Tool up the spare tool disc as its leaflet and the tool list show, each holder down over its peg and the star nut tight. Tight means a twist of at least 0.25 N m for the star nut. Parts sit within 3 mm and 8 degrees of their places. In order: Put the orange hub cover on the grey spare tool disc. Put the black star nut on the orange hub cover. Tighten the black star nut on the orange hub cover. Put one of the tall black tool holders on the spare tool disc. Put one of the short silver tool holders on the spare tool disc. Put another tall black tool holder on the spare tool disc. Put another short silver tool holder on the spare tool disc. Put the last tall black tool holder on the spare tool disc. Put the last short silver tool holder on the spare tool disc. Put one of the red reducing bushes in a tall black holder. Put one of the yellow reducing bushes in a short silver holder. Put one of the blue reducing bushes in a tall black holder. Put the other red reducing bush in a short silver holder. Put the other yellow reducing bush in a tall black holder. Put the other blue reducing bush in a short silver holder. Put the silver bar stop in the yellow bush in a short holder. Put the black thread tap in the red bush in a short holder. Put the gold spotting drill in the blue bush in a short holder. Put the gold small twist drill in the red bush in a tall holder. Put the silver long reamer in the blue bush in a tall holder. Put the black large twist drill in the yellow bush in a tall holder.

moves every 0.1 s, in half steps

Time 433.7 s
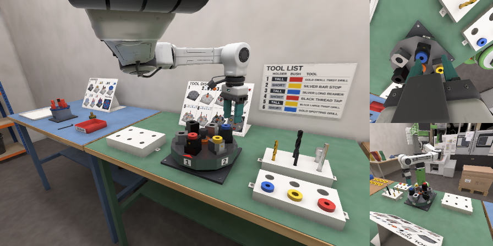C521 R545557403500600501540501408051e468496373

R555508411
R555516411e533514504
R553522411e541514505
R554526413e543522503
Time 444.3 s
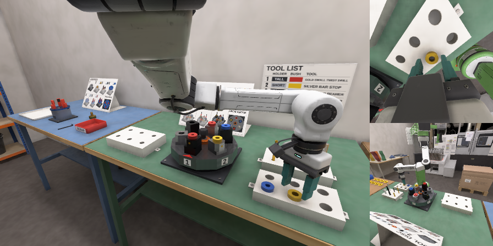C521 R573588343500600500540500408048e494521367

R502522498
R500524498
R500518500
hold
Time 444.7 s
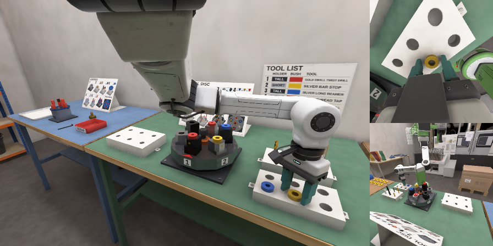C521 R573593343500600500540500408048e495523365

R500502498
R500500498500500500460
R500500500500500500460
R500500500500500500460
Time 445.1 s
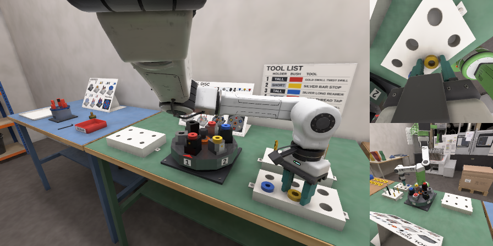C521 R573593343500600500540500408040e495523365

R500498500500500500460
R500498500500500500464
hold
R500494500
R500474500
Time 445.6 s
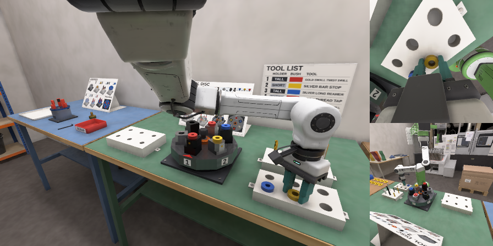C521 R573593343500600500540500408035e495523365

R500450500
R497434505e499468518
R490432512e491462520
R472436537e467462518
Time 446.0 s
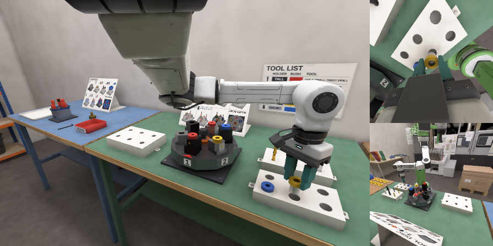C521 R572580344500600500540500408035e494517369

R454444561e442460516
R444452575
R441458579
R437464582
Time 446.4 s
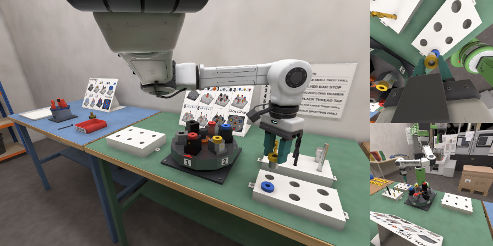C521 R561570359500600500540500408035e479509371

R438466584e435464499
R438468584e437464497
R438470584e442468494
R436470584e446472491
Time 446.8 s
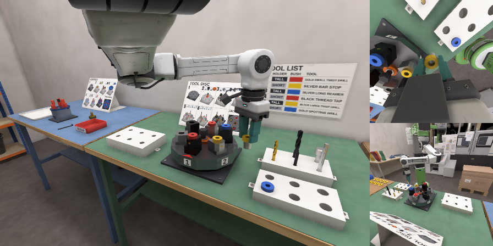C521 R547563377500600500540500408035e465502370

R436472584e452474490
R436474584e460474491
R438474586e466476492
R438474586e470476493
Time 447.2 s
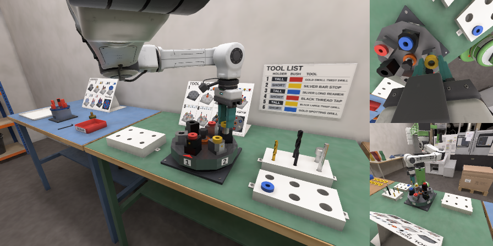C521 R534557396500600500540500408035e456497368

R436478584e477480494
R436480586e481478495
R434482587e487478498
R434490587
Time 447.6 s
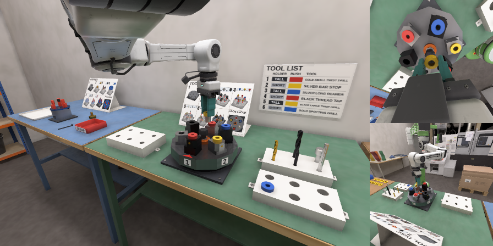C521 R519553415500600500540500408035e452492367

R438496584
R446510574
R456522561
R472532535
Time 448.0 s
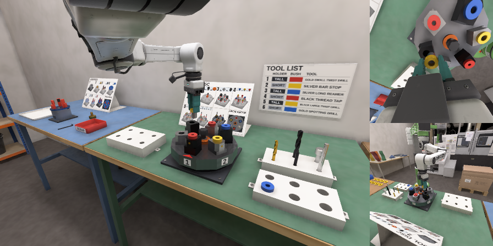C521 R507555431500600500540500408035e454492368

R490534514
R500522502
hold
hold
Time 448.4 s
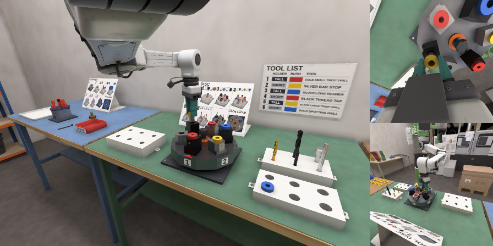C521 R506560433500600500540500408035e455495368

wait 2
R500506500
R500516500e502504500
R500526500e504510499
R500530500e504510499
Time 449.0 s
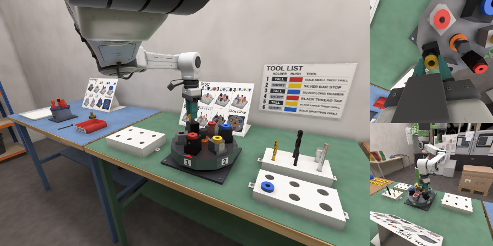C521 R506563433500600500540500408035e456496368

R500530500
R500524500500500500516
R500514500
hold
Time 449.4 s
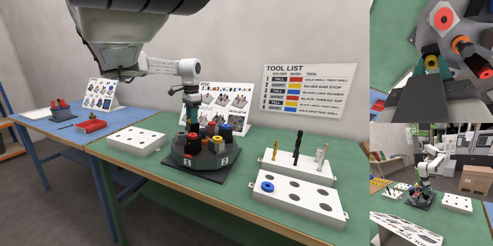C521 R506568433500600500540500408035e456498368

hold
hold
hold
hold
hold
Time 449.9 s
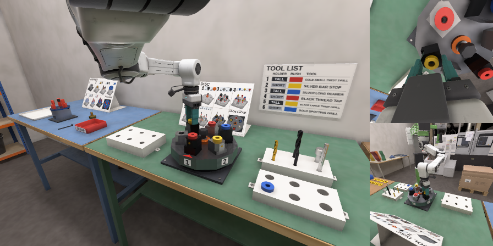C521 R506569433500600500540500408051e457498368

R502472498
R505448491
R518442473
R534456449500500500497
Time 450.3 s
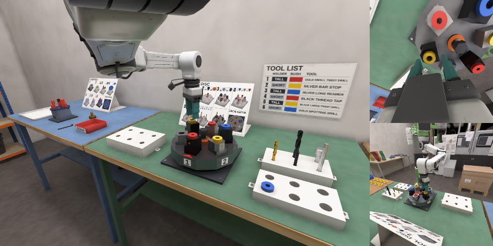C521 R507560431500600500540500408051e454495368

R548474429e480494491
R554490413e484500493
R559506408e495512495
R559514408e501520496
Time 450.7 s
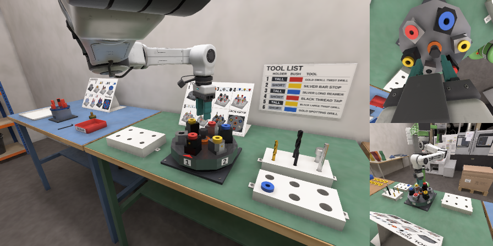C521 R519557413500600501540501408048e451495366

R559520408e508520499
R559522408e513520502
R559526408e521522504
R557528411
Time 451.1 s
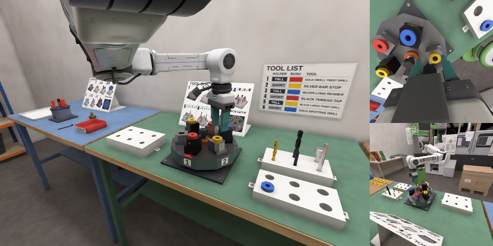C521 R531562394500600501540501408048e454499366

R557530411
R557532411
R558534413
R556536415e550532505
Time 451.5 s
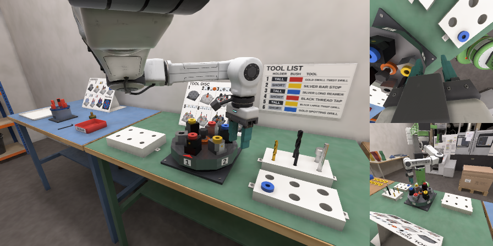C521 R544569374500600501540501408048e462507367

R554542415e554532505
R553546418e555538500
R546552427e552542495
R539556442
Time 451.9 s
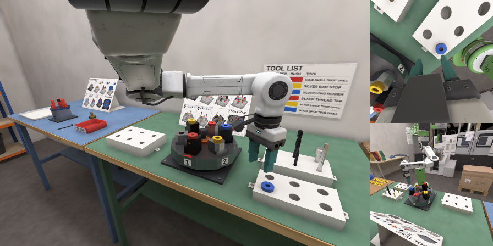C521 R554578359500600500540501408048e473515367

R524552463
R511538484
R501520496
hold
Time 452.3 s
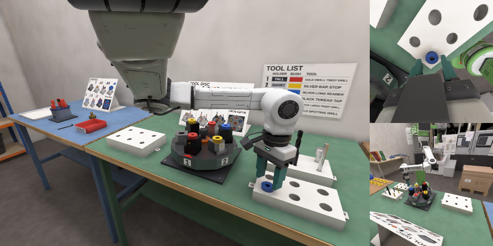C521 R558588352500600500540500408048e477520365

R500500500
hold
R500502500
R500510498
R500520498
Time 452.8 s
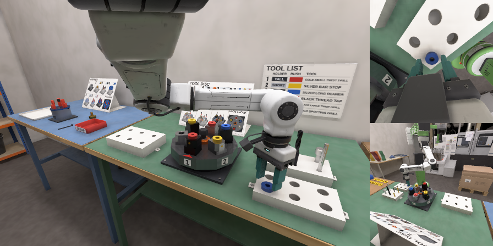C521 R558589352500600500540500408048e477521365

R500522500
R500518500
hold
hold
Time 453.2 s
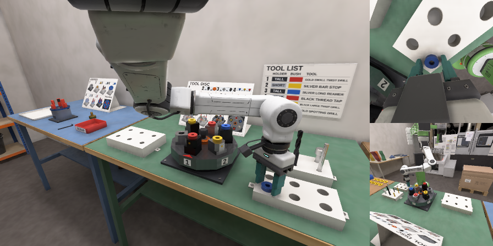C521 R558593352500600500540500408048e477523364

R500500500500500500460
R500500500500500500460
R500500500500500500460
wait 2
R502498498500500500460
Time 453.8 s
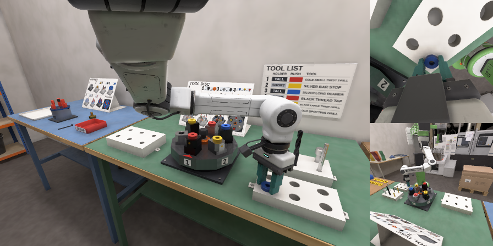C521 R558593352500600500540500408036e477523364

hold
R500500500
R500494500
R500472500
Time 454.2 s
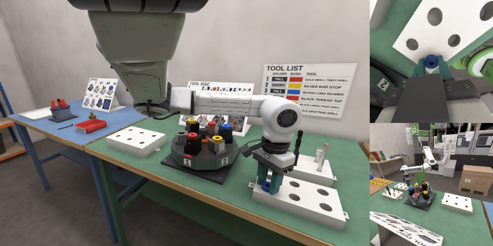C521 R558593352500600500540500408035e477523364

R500448500e497474515
R495430505e495462519
R488422512e487460519
R469424530e464458512
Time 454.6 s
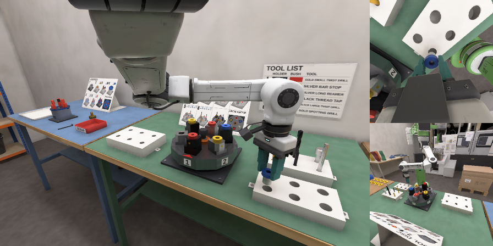C521 R557579353500600500540500408035e476516367

R448432550e442454506
R432442565e427454499
R427450568e423458491
R425456572e424462485
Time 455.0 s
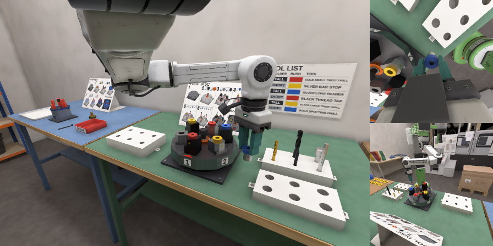C521 R544566366500600500540500408035e461506367

R424462574e430462482
R422466575
R422468575
R422472575
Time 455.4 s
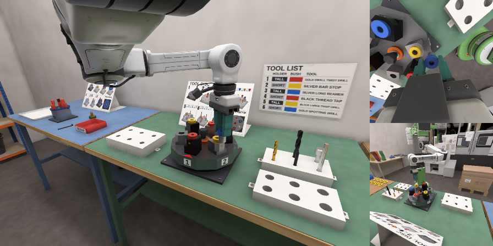C521 R527559382500600500540500408035e447499362

R422474575
R420476575e458472479
R420482575e464472482
R420490577e473482484
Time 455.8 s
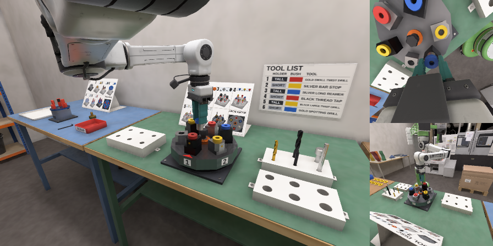C521 R509554398500600500540500408035e437494358

R422502575e481494487
R434522562e488502490
R449538547
R472544527
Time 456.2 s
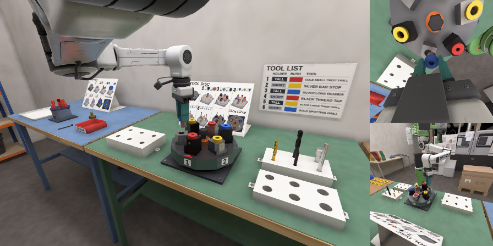C521 R495558412500600500540500408035e435494356

R490540510
R500522500
hold
hold
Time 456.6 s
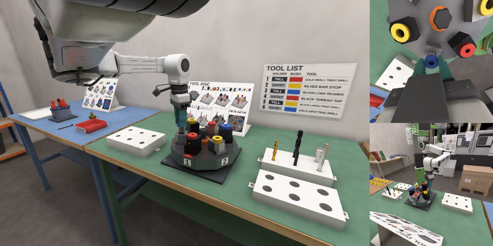C521 R494564413500600500540500408035e435497355

hold
R500506500
R500516498
R500526498
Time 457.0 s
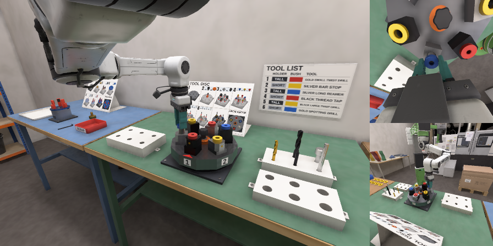C521 R494566413500600500540500408035e436498355

R498530500
R500528500
R500524500500500500516
R500512500
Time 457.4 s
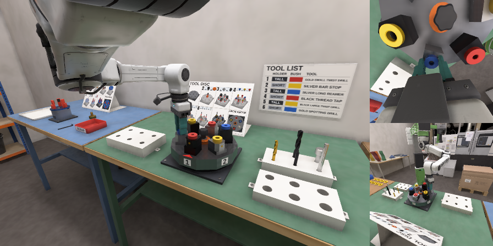C521 R494572413500600500540500408036e436502355

R500504500
hold
hold
hold
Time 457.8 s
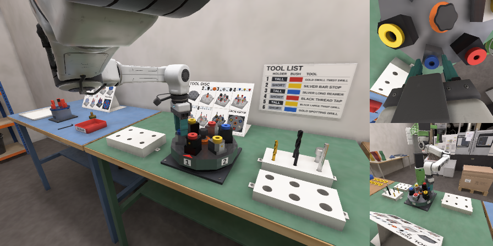C521 R493572413500600500540500408051e436502354

hold
hold
R502474500
R510450496e497470509
R537442489500502500500e507464517
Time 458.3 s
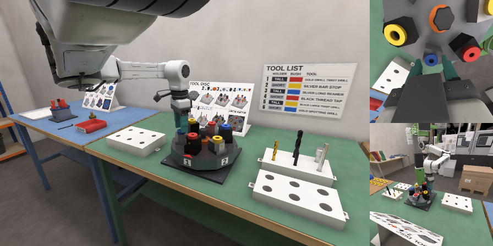C521 R494567413500600500540500408051e436499355

R568450484500504500494
R590460478500506500500
R599470474500506500500
R603478474500506500500
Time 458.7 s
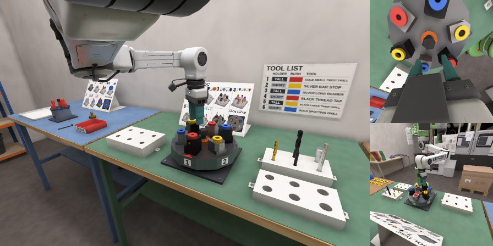C521 R512558409500600500536500407051e444496362

R605484475500506500500e568494539
R605488473500506500500e572490538
R605488473500506500500e573492534
R605490473500508498500e580498531
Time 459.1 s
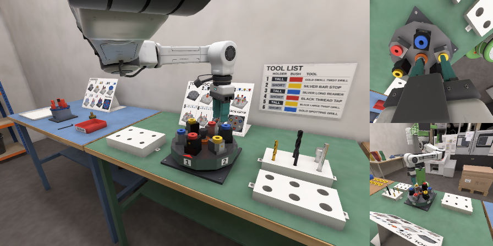C521 R535555403500600500532501405045e459494370

R607492473500508498500e582498526
R607494473500506500500
R607496473500506500500
R607496473500506500500
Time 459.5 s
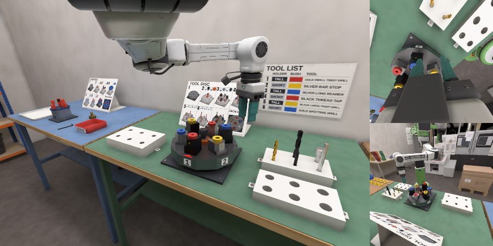C521 R558554398500600500527500404045e479494375

R605496473500506500500e597494509
R605494473500506498500e598490505
R605496473502506498500e599492499
R607498473502508500500
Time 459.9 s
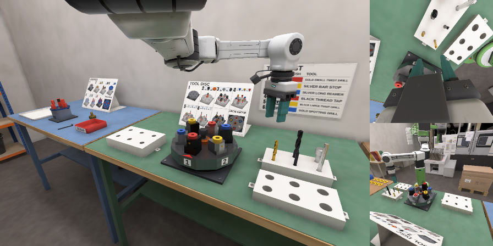C521 R581553392500600500523500403045e500493376

R607500473500508500500
R603510474500506498500
R601522474502506498500
R593542476502506500500
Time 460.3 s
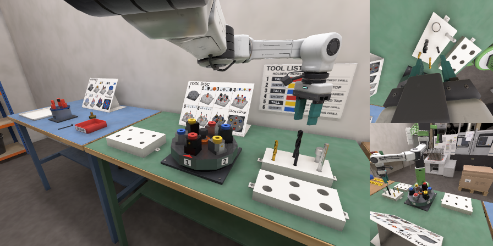C521 R604556386500600500518500402045e523493371

R582560480e588516458
R559574488502504498500
R537578491
R516568497
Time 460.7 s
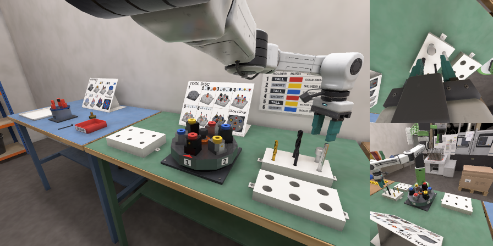C521 R617570383500600500515500401045e538499363

R506546499500500500500
R500522500
R500508500
hold
